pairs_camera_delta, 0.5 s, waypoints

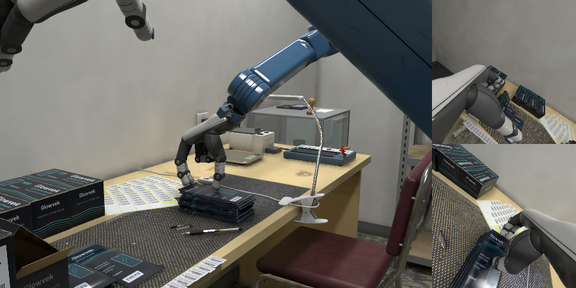R -38 97 1178, -1 98 20, -85 -11 52, 68, tips 21 22 177, 34 111 178, 9 112 178, -14 57 93, -31 56 85. L -170 -137 535, -12 43 90, 98 -8 17, 136, tips 21 15 175, 30 -148 177, 6 -149 178, -18 -150 173, -40 -147 146. Camera 404, 0 -98 -20

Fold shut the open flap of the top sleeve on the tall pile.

R: position x=-1 y=+7 z=+2 rotation rx=-2.1 ry=+0.5 rz=-3.0 grip=+1 thumb thumb_x=+0 thumb_y=-1 thumb_z=+0 index index_x=+0 index_y=+0 index_z=+0 ring ring_x=+0 ring_y=+0 ring_z=-1 little little_x=+0 little_y=+0 little_z=+0 | L: position x=+0 y=+0 z=+0
